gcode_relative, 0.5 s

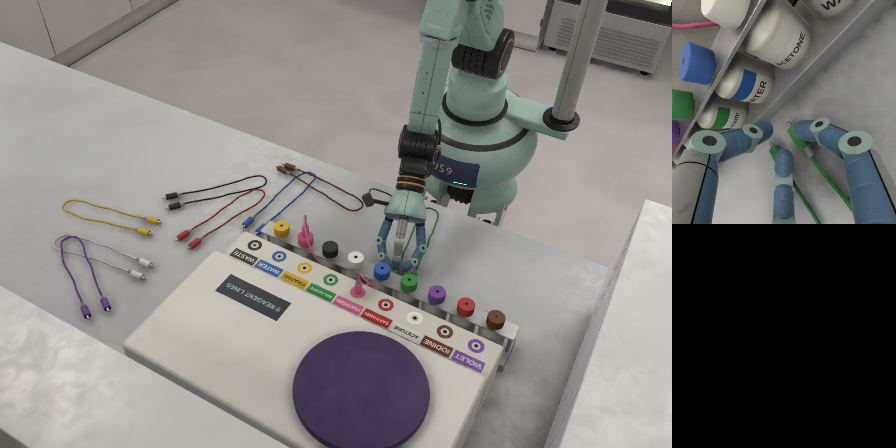R 517 57 34, 72 22 -66, -63 -19 -76, 24, tips 0 -20 147, 17 9 147, -17 10 147. Base. Camera 1360 392 1027, -62 -35 -70, -50 86 1

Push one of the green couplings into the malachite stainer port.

G91 G1 X-0.6 Y-1.1 Z-11.9 A0.0 B0.0 C-0.5 S24.2
